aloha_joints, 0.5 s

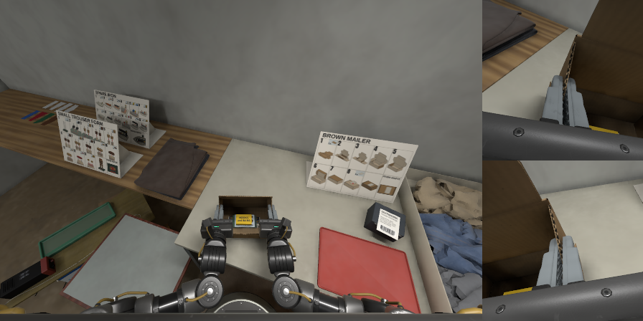R joints 6 17 -72 98 69 -24 12, 474 -122 945, 96 -1 -26, -2 -100 -4, 3. L joints 7 11 -73 94 71 -23 10, 475 87 944, 97 1 -26, 2 -100 3, 3. Torso joints 925. Base. Head 0 48. Camera 127 0 1620, 67 0 -74, 0 -100 0
[0.119, 0.195, -1.276, 1.640, 1.234, -0.403, 0.169, 0.03, 0.109, 0.289, -1.258, 1.712, 1.204, -0.415, 0.206, 0.03, 0.925, 0.000, 0.000, 0.000, 0.000, 0.837]

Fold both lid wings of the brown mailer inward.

[0.066, 0.174, -1.278, 1.476, 1.195, -0.306, 0.315, 0.03, 0.051, 0.270, -1.255, 1.554, 1.159, -0.313, 0.346, 0.04, 0.925, 0.000, 0.000, 0.000, 0.000, 0.837]
